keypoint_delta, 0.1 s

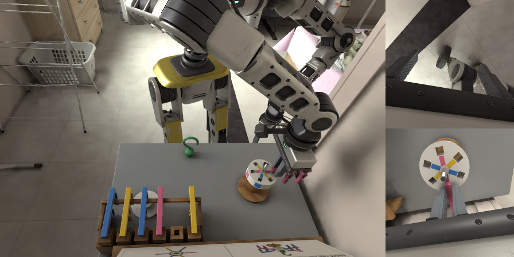R 261 494 314, 0 100 0, -8 0 100, 11. L 376 763 652, 0 100 0, -76 0 -65, 110. Base. Camera 1405, 6 74 66, 100 -7 0

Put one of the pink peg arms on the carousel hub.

R500507500499499511501499489 L500500500 B500500500
